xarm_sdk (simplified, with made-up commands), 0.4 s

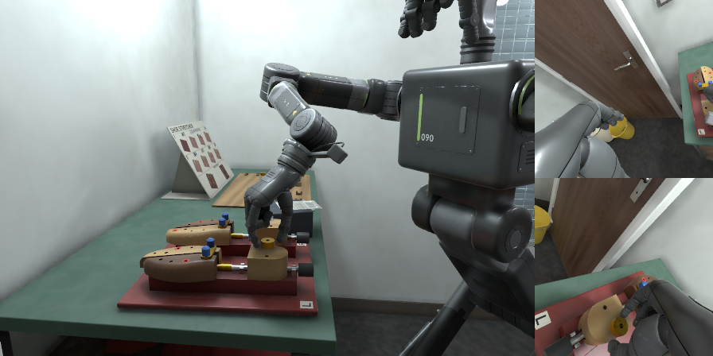R 493 -5 104, -1 -1 -100, 100 8 -1, 21, tips 15 22 124, 15 72 125, 7 44 74, -10 40 66, -21 40 59. L 358 225 445, 0 0 -100, -100 -10 0, 96, tips 15 12 123, 21 -106 124, 4 -106 125, -13 -107 122, -28 -104 102. Base. Camera 736 569 361, -38 -90 -22, -92 39 0
right.set_servo_cartesian([493.3, -4.8, 104.4, -179.6, 0.7, 94.7])
right.set_gripper_position(183)
right.move_thumb(15.4, 21.9, 124.3)
right.move_index(15.4, 71.6, 125.0)
right.move_middle(6.5, 43.5, 73.7)
right.move_ring(-9.8, 40.4, 66.1)
right.move_little(-21.3, 39.7, 58.9)
left.set_servo_cartesian([358.2, 224.7, 444.9, 179.8, -0.2, -84.3])
left.set_gripper_position(850)
left.move_thumb(15.1, 12.0, 123.1)
left.move_index(21.1, -105.7, 124.2)
left.move_middle(4.0, -106.2, 125.3)
left.move_ring(-12.5, -106.9, 121.5)
left.move_little(-28.1, -104.4, 102.2)
base.move(0.0, 0.0, 0.0)

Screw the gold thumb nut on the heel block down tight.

right.set_servo_cartesian([493.8, -4.5, 104.5, -179.8, 0.2, 132.2])
right.set_gripper_position(184)
right.move_thumb(15.4, 21.5, 124.8)
right.move_index(15.4, 71.5, 124.9)
right.move_middle(6.5, 43.5, 73.3)
right.move_ring(-9.9, 40.0, 65.9)
right.move_little(-21.3, 38.7, 59.9)
left.set_servo_cartesian([358.0, 225.0, 444.9, 179.9, -0.2, -84.3])
base.move(-0.1, -0.1, 0.0)
